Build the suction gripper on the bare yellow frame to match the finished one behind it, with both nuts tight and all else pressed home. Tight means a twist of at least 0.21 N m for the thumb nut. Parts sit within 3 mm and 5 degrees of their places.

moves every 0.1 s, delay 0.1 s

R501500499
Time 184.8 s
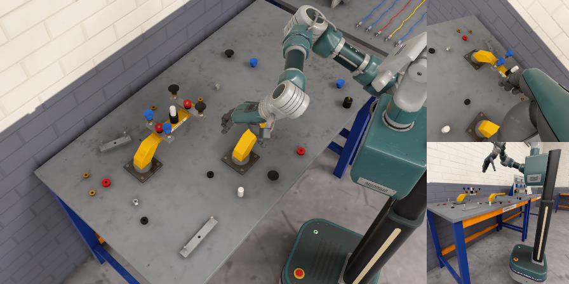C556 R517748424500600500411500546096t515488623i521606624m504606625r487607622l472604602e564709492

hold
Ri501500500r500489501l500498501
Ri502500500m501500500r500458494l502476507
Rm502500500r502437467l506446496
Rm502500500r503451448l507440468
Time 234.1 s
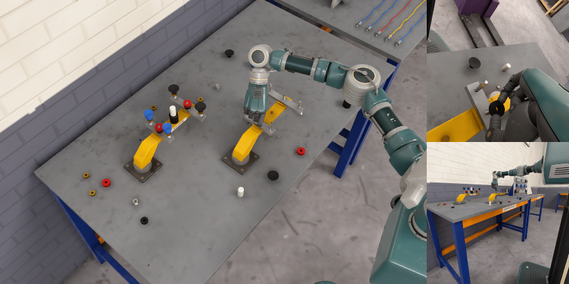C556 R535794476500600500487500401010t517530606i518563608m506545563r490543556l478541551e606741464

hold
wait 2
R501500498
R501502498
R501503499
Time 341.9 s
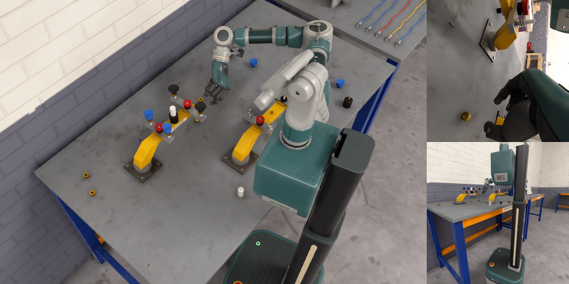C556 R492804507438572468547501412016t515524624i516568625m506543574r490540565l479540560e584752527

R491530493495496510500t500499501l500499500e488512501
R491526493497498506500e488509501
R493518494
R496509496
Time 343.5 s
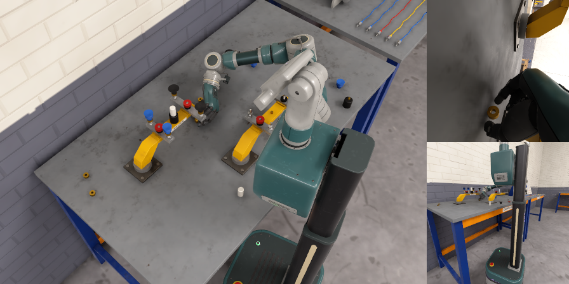C556 R481824500432562460552502414018t515524625i515569625m506543574r490540566l478539560e573765526

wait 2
Rt500504500i500498501
R500499499500499500500t500507500i500496501
Ri500495500
Rt500506500i501493500
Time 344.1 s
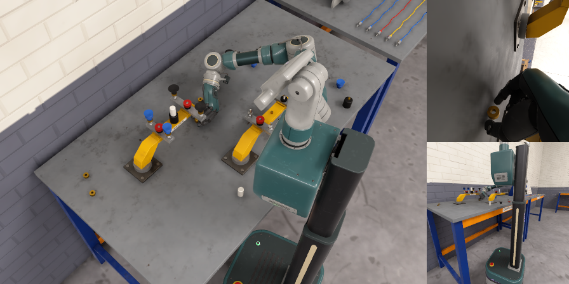C556 R481824500432562460552502415012t515528625i515567626m506543574r490540566l478539560e573765526

R501500498t500505500i501493500
Rt500505500i501494500
Rt500503499i500496499
Rt501508497i501492497m500500498r500500498l501501498
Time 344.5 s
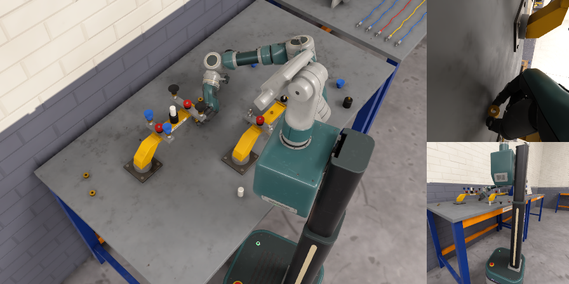C556 R481824500432561460552502415006t515531625i516562627m506543574r490540566l478539560e573765526

Rt501510496i501491496m500500497r500500497
Ri501491497m500500497r500500497l501501497
Rt501511497i501490497m500500497r500500497
Rt501510498m500500497r500500497l500500498
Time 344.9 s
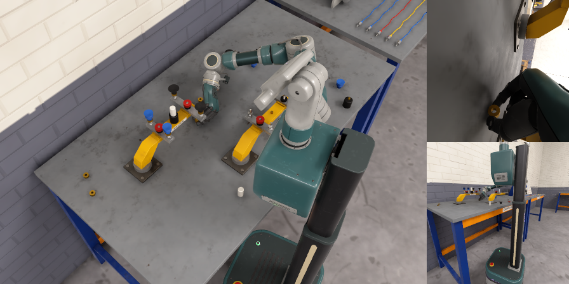C556 R481824500432562460552502415005t515532624i515561625m506543572r490540563l479540557e573765526

R501498499m500500497r500500497l500500498
R506495502
R512489506m500500497r500501497l500501498
R518479509501502499500
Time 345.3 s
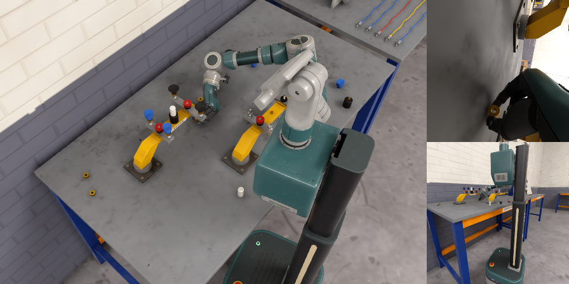C556 R481823500432562460552502415005t515532625i515561625m507544568r490540560l479540555e574765526

R521469511502505497500m500500497r500501498l500501498
R519457509504510493500
R514448505505514488500m500500497r499501498l500501498
R510446501506518485500
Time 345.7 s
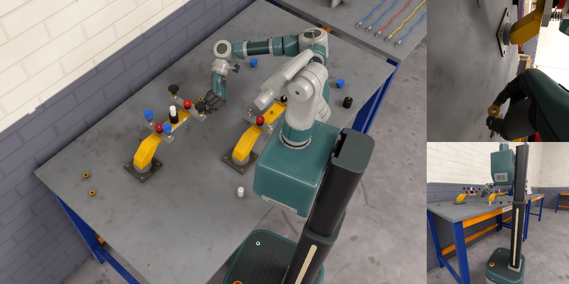C556 R490808506433568470543502410005t515532625i515561625m507544565r490541557l478541552e587754526

R507448500505519484500
R505451500504520484500m500501499r500502499
R504454501503520483500
R503456500502520483500
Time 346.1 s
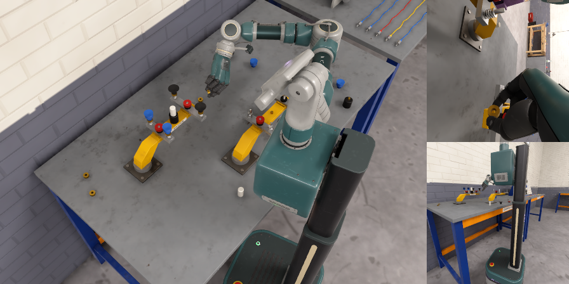C556 R493789507444582490520502402005t515532625i515561625m507544563r490542556l478542551e591748525

R500457498500520483500
R494459494499521482500
R487463491498521482500e469497508
R478471486497520483500e461494508
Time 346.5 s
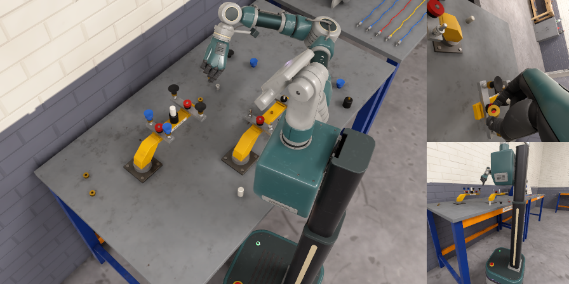C556 R493772507465594504491501400006t515532625i515561625m507545562r490543556l478542551e585747527

R471479482496520484500e455497505
R466488478494520484500
R464496477493521484500
R463500477492521485500
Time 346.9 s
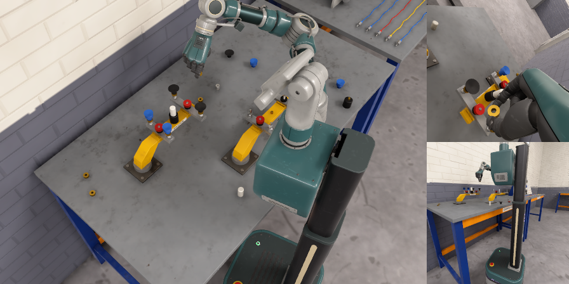C556 R482763501491599504463500407006t515532625i515561625m507545562r490543556l478542551e566745529

R462502476491520486500e460497496
R459503475490520487500e461496494
R457503474490520488500
R458503474491517490500
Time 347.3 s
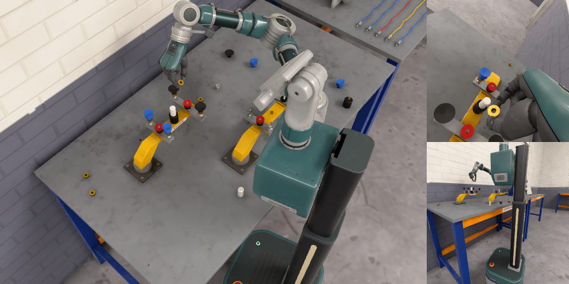C556 R466764491512599490437500422006t515532625i515561625m507545562r490543556l478542551e548744528

R463503476492514493500
R472502482494510495500
R482501488496506497500
R491500493498503500500
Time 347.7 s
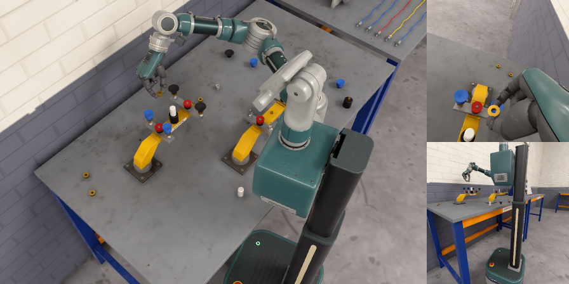C556 R450765481522594474422501438006t515532625i515561625m507545562r490543556l478542551e532745523

hold
hold
hold
hold
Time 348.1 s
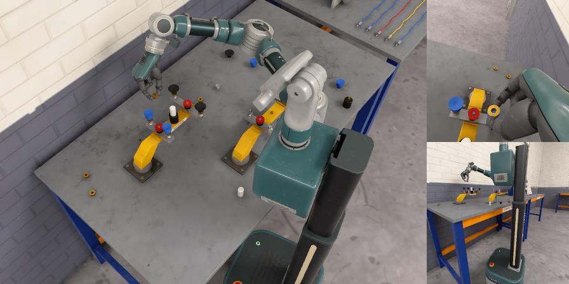C556 R448765480521594473421500439006t515532625i515561625m507545562r490543556l478542551e532745523

B497498500
B491494500
B483489500
B476484499
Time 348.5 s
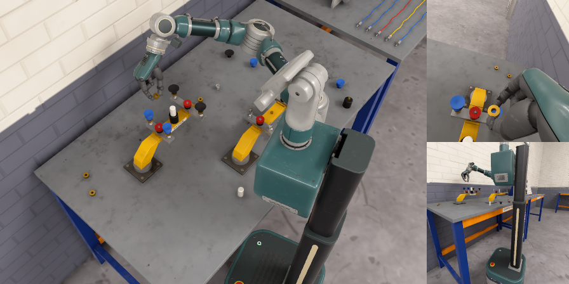C556 R452765480521594473421500439006t515532625i515561625m507545562r490543556l478542551e536745523

B470479498
B465475498
B460472499
B455470499
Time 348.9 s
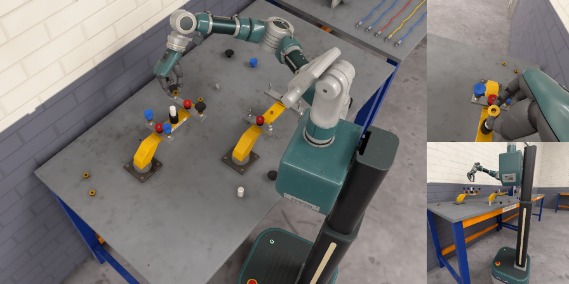C556 R470765484520594473420500440006t515532625i515561625m507545562r490543556l478542551e555745526

B451467499
B447464498
B444462498
B441460498
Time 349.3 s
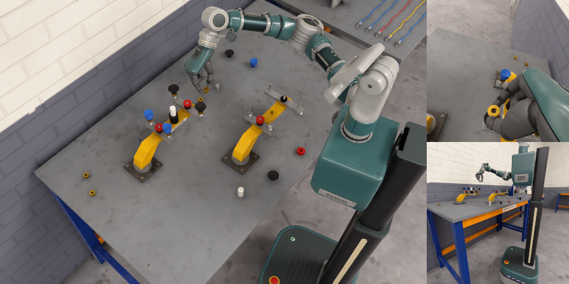C556 R497765487520594473420500440006t515532625i515561625m507545562r490543556l478542551e582745529

B440459498
B440459498
B440460498
B441460498
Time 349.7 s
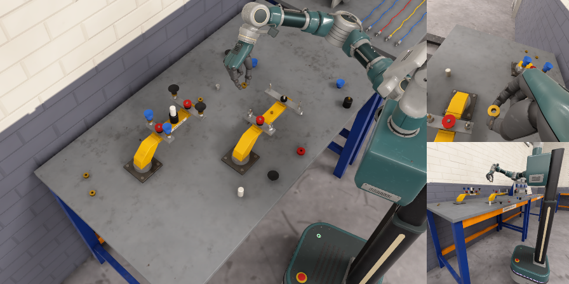C556 R525765491520594473420500440006t515532625i515561625m507545562r490543556l478542551e605745532

B443461498
B445463498
B448465498
B452467498
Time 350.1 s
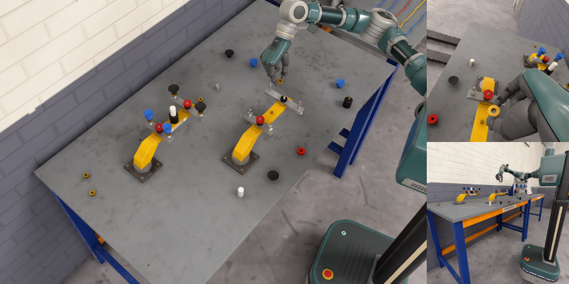C556 R554765495520594472419500441006t515532625i515561625m507545562r490543556l478542551e635745535

B457470499
B462474499
B467478499
B473482499
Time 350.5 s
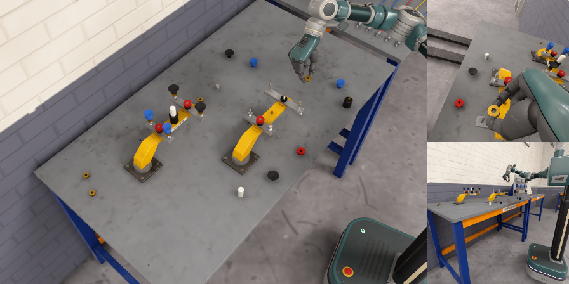C556 R578765497520594472419500441006t515532625i515561625m507545562r490543556l478542551e662745538

B480486499
B487490499
B493495500
hold
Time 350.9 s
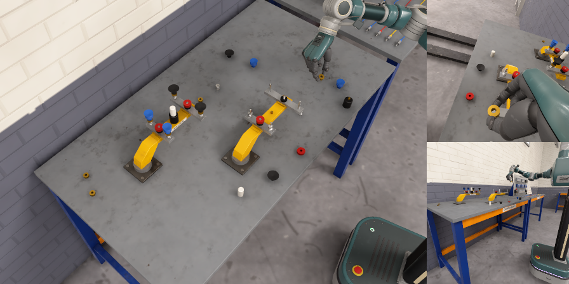C556 R586765499520594472419500441006t515532625i515561625m507545562r490543556l478542551e670745539

hold
hold
hold
R501499498
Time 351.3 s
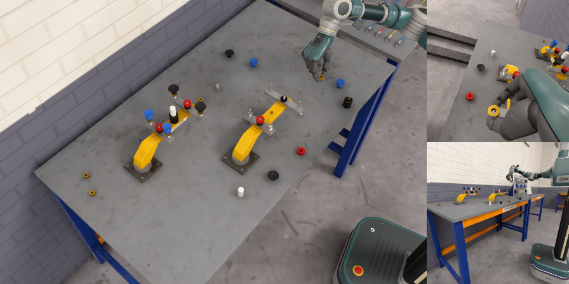C556 R585765498520594472419500441006t515532625i515561625m507545562r490543556l478542551e670745539

R494502495499501500500
R485506491498503499500
R475511486497506497500
R467514481495509496500
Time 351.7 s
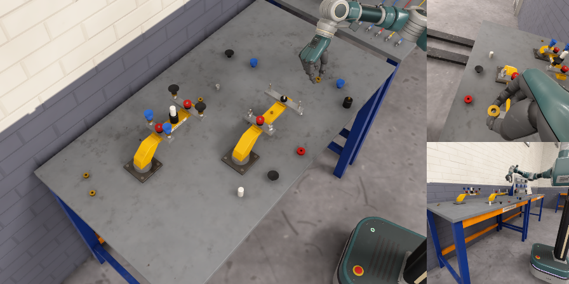C556 R579768495520593469417500445006t515532625i515561625m507545562r490543556l478542551e665746537

R460517478492513496500t502511497i501491498
R456519476491516495500
R454520476490517495500e473509481
R454520476489517496500
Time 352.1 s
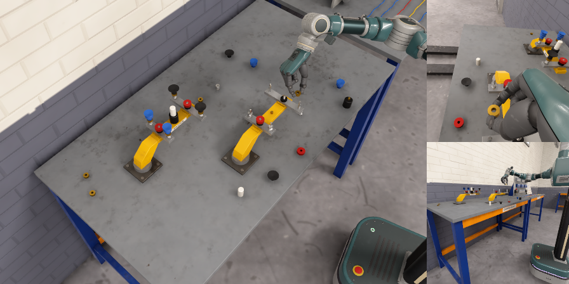C556 R563774487520587455408501461005t515533625i515562626m507545562r490543556l478542551e656750531

R458517477490515498500
R464515479493512499500
R473512484495509500500
R481508489497505500500
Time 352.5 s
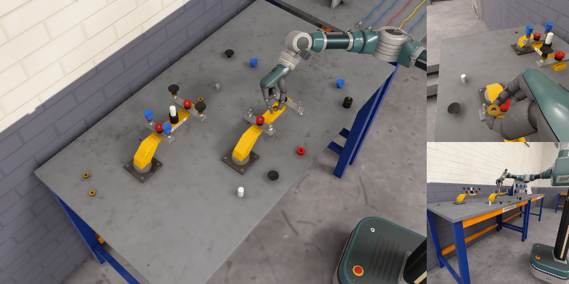C556 R545782477512580441402500480005t516533625i515562626m507545562r490543556l478542551e644755521

R490504494
R497501497500501500500
hold
hold
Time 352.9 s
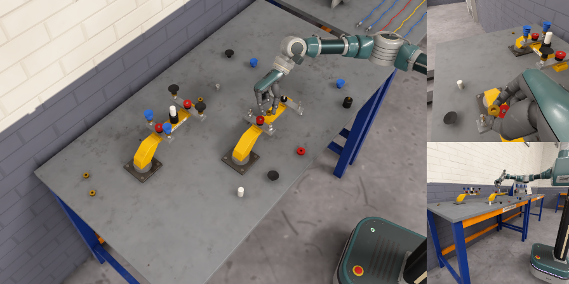C556 R542783476511579439402500482005t516533625i515562626m507545562r490543556l478542551e641755519

R503502494500500502500
R504506489500500503500
R505508488500500503500
R505507488499500503500t500510497i502489497
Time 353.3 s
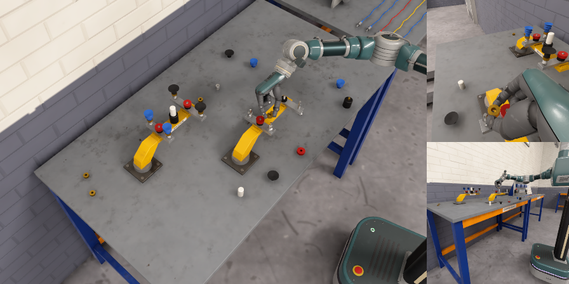C556 R543785474509579439402498482005t516533625i515562626m507545562r490543556l478542551e643757520

R504506490499500503500
R503504493
R502502495
hold
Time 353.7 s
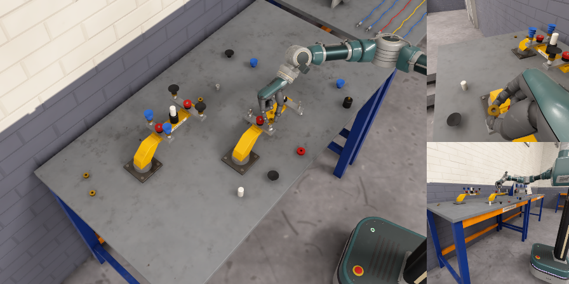C556 R544787470506579439402494482005t515533624i516562626m507545562r490543556l478542551e645760521

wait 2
R500500499
R500501499
R500502498
R501503498
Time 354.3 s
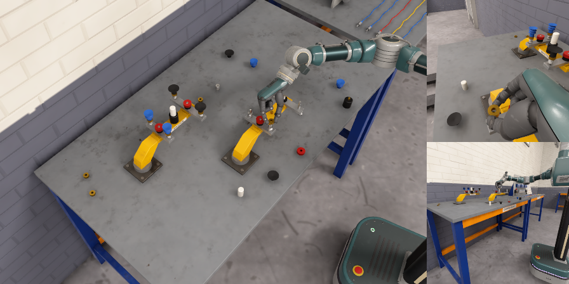C556 R544788470507579439402494482005t515533624i516562626m507545562r490543556l478542551e645760521

R501503498
R501503499
hold
hold
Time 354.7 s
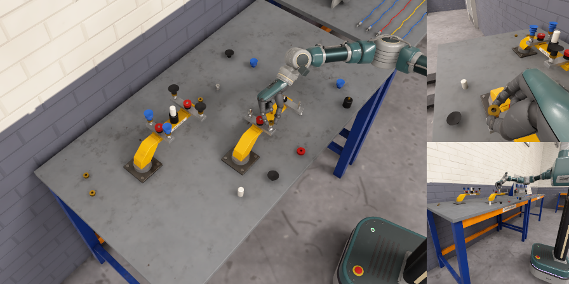C556 R544789470507579439402494482005t515533624i516562626m507545562r490543556l478542551e645761521

hold
R501502498
R501505498e500499500
R500507499e500501499
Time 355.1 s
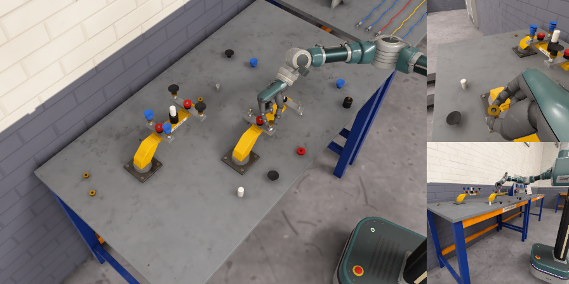C556 R544790470507579439402494482005t515533624i516562626m507545562r490543556l478542551e645761521

R500506499
R501505499
R501503499t502509497
hold
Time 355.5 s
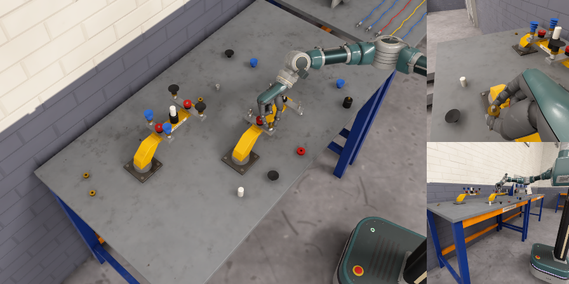C556 R544792470507579439402494482005t515533624i516562626m507545562r490543556l478542551e645762521

hold
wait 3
R500501498
hold
R501501499
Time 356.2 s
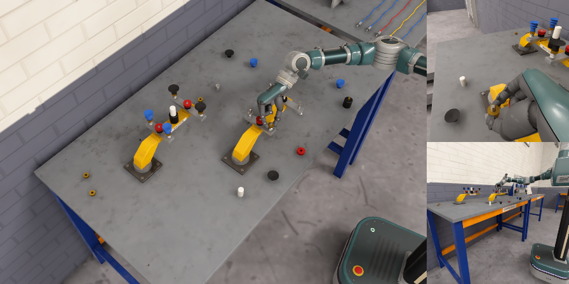C556 R544793470507579439402494482005t516533624i516561626m507545562r490543556l478542551e645762521

R501501499
hold
Rt500507498i501492497
Rt500502499i500497499
Rt500499500i500501500
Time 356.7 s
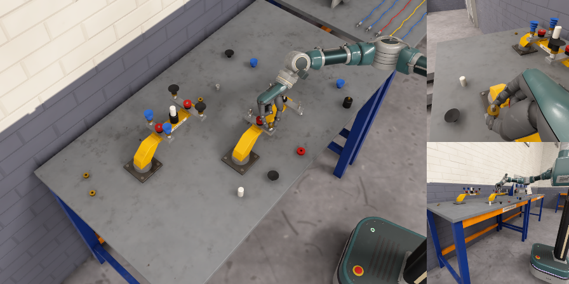C556 R544793470507579439402494482006t516532624i516562626m507545562r490543556l478542551e645762521

Rt500499500i500501500
Rt500498500i500502500
Rt500498500i500502500
R501498498t500495500i500506500m500500502r500499501l500499501
R501492498t499493500i499507499r500499502l500500503
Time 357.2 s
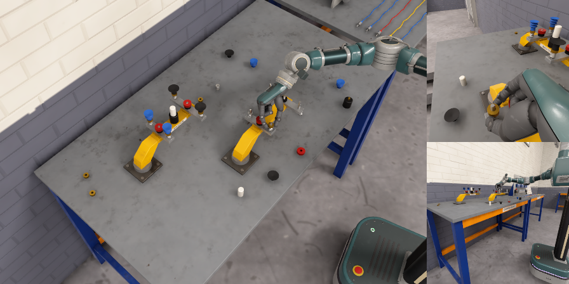C556 R544793470507579439402494482010t516530624i516565626m507545563r490543556l478542551e645762521

R501483498501500501500m500498507r500498506l500499504
R502473497506499501500m500498508r500499504l501497504
R503467496513498502500m499499507r500499506l501498505
R506467494521497503500m499501505r500499505
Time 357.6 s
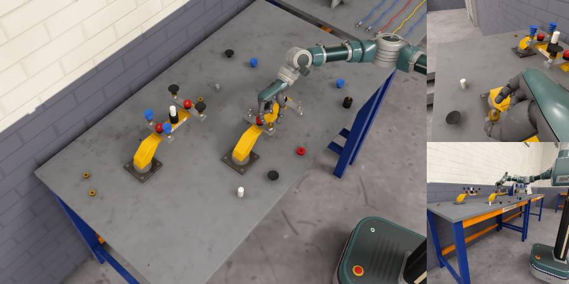C556 R545785470506582443402494481018t515523624i515571625m507543571r490541561l478539556e644755522

R508470493527496504500i500499500m500500502r500499503e494455499
R510473492530495504500m500501502r500500502l500500501e494453495
R510475492530495505500r500500501
R510478493524496505500
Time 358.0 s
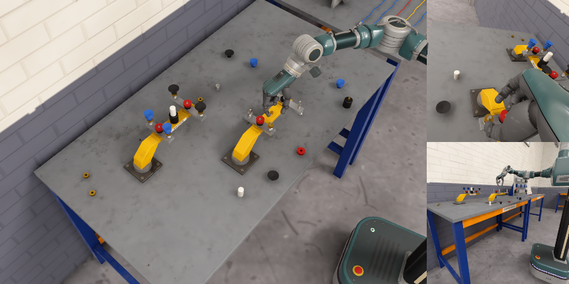C556 R548774469504598479404498473019t515523624i515571625m506543574r490540565l478539559e643736521

R508481495517497504500
R506490497
R502497498503500500500
R500500499
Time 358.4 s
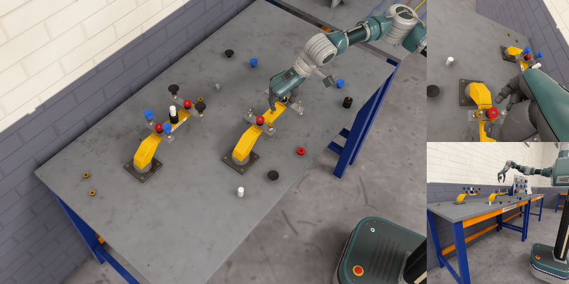C556 R550768469500600500405500470019t515523624i515571625m506544574r490540566l478539559e643730519

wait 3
R501499498
hold
R501499498
hold
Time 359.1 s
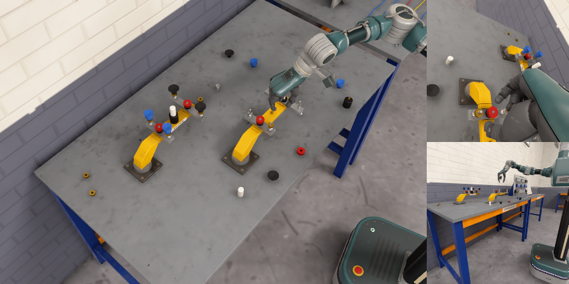C556 R550767469500600500405500470019t515523624i515571625m506544574r490540566l478539559e643730519

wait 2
Rt500499501i500501501
Rt500492502i501510502m499501512
Rt500480502i503521502m499510532
Rt500471499i506528499m498539546
Rt500474496i504521497m501559535
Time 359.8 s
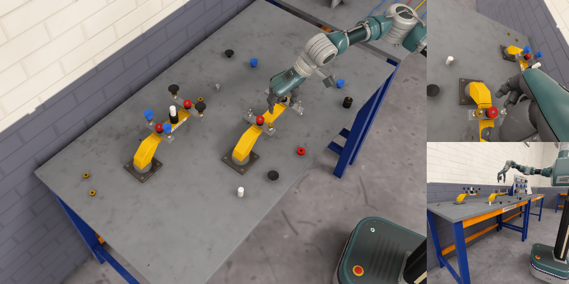C556 R550767469500600500405500470044t515509627i517588628m505548599r490540566l478539559e643730519

Rt500484497i506513497m501544516
Rm502526502
hold
hold
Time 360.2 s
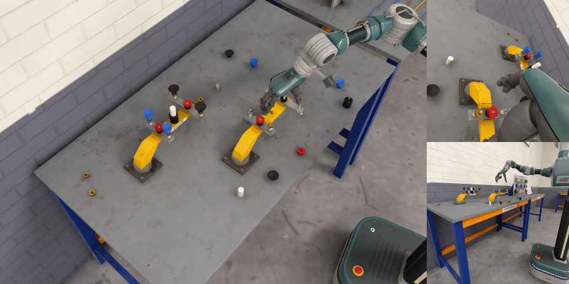C556 R550767469500600500405500470096t515488623i524606624m506605626r490540566l478539559e643730519

R504507497500498500500t500505501i500493501m500492500
R509516496500496500500t500511501i500488501m500488500
R515527496500493500500t500515501i500488500m500489500
R519535495500489500500t500513501i500489500m500489500e509519512
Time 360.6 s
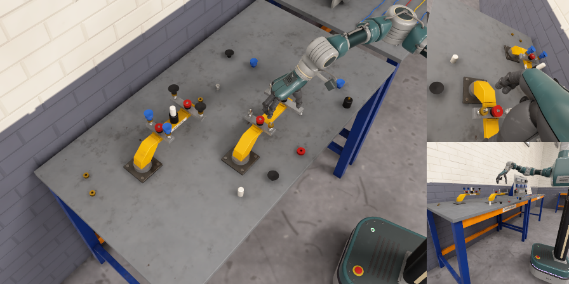C556 R553774468500600500406500465080t515499624i524594625m507594625r490540566l478539559e645734522

R523543494500485500500t500513500i500488500m500488500e511523513
R525547493500482500500t500512500i500488500m500488500
R527550493500481500500t500511500i500488500m500488500
R526548493500481500500t500510500i500495500m500495500
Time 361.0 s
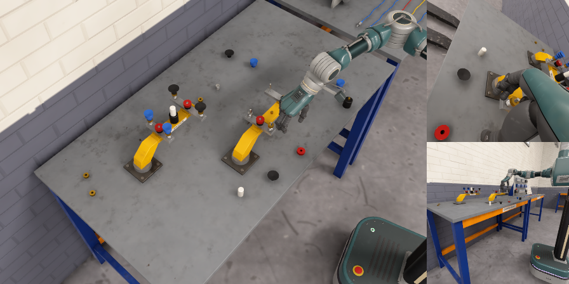C556 R564793465500600500418500443050t515514625i524579625m506579626r490540566l478539559e650745527

R524544494500484500500t500502500i500495500m500495500
R521539494500487500500t500502500i500497500m500496500e510522505
R517530495500491500500i500498500m500498500e507515503
R511520496500495500500t500507499i499497500m500497499r500500498l501500499
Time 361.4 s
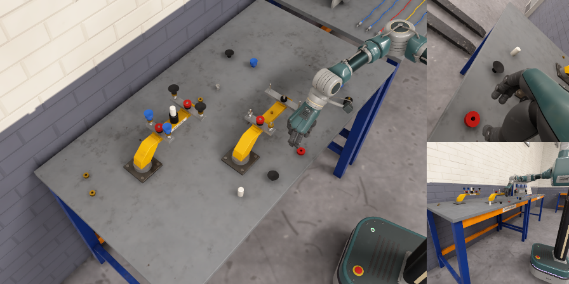C556 R573810464499600500431500428041t515518625i524574625m506574626r490540566l478539559e654754529

R506510497t500501500i500499500m500499500r500500501l501500501
Rt500501500r500500501
Rt500499500l500500501
R500500499
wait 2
